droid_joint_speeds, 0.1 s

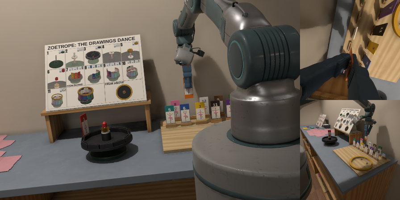R joints -8 62 50 0 68 -82, 765 106 908, 0 -1 -100, -100 -1 0, 2. Torso joints 179. Base. Camera -696 223 1213, 97 4 -23, 1 -99 -11

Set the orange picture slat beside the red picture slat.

[0.00, -0.02, 0.01, 0.00, 0.02, 0.00, 1.00, 0.000, 0.000, 0.000, 0.00]
